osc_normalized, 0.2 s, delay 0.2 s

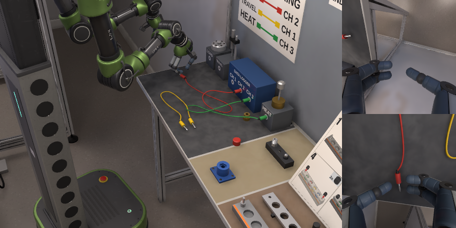R 527 -84 42, 0 0 -100, -100 -3 0, 27, tips 0 -22 130, 12 21 130, -12 21 130. L 581 143 72, 22 -29 -93, 18 95 -25, 26, tips 0 22 130, 12 -21 130, -12 -21 131. Base. Camera -423 -1338 989, 46 65 -60, 81 -59 -2

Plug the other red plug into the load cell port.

[0.003, 0.001, -0.028, -0.001, 0.001, 0.008, 0.58, 0.000, 0.000, 0.000, 0.000, 0.000, 0.000, 0.000, 0.000, 0.000, 0.000, 0.000, 0.000, 0.000, 0.000, 0.000, 0.59, 0.000, 0.000, 0.000, 0.000, 0.000, 0.000, 0.000, 0.000, 0.000, 0.000, 0.000, 0.000]
